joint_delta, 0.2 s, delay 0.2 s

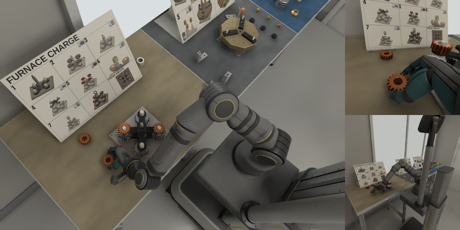R joints -16 52 51 106 70 -68 -2, 435 373 22, 39 49 -78, 78 -62 0, 25, tips 12 13 104, 12 64 105, 5 37 58. Torso joints 529. Base. Camera 192 429 912, 21 -36 -91, -73 -68 10

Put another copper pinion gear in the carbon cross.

R576352615573692396514485t501520496i502480495m500500496 B500500500
